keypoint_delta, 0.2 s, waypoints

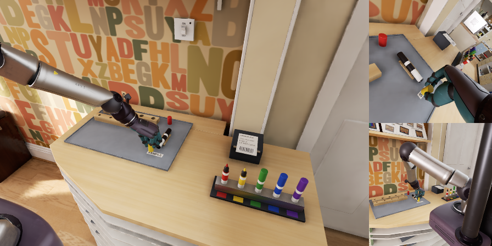R -135 590 655, 0 100 0, 100 0 0, 12, tips 14 32 124, 24 58 126, 6 60 125, -10 40 61, -21 40 55. Base. Camera 643, 0 59 80, 100 0 0

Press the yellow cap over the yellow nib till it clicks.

R519471489513499499488499499t502519494i497488496m500493496r500500497l500499499 B500500500
